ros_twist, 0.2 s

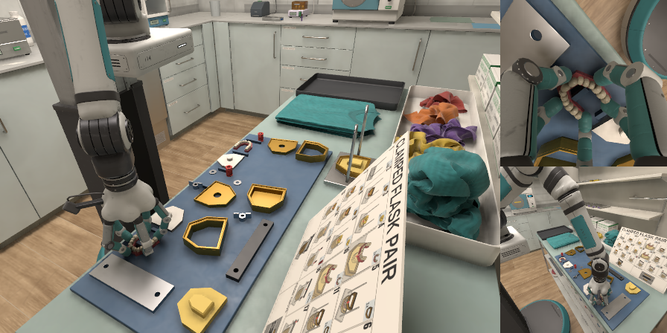R 347 -422 26, 0 0 -100, 27 96 0, 51, tips 0 -36 146, 31 -10 146, 17 26 146, -18 28 145, -33 -11 146. Base. Camera 739 -759 496, -31 78 -54, 94 35 -4

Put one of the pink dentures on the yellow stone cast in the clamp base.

twist: {linear: {x: -0.001, y: 0.000, z: 0.034}, angular: {x: 0.00, y: 0.00, z: 0.00}}
gripper: {position: 0.036}
thumb: {thumb_x: 0.000, thumb_y: 0.000, thumb_z: 0.000}
index: {index_x: 0.000, index_y: 0.000, index_z: 0.000}
middle: {middle_x: 0.008, middle_y: -0.001, middle_z: 0.002}
ring: {ring_x: -0.007, ring_y: 0.000, ring_z: 0.001}
little: {little_x: 0.000, little_y: 0.000, little_z: 0.000}
cmd_vel: {linear: {x: 0.000, y: 0.000}, angular: {z: 0.00}}
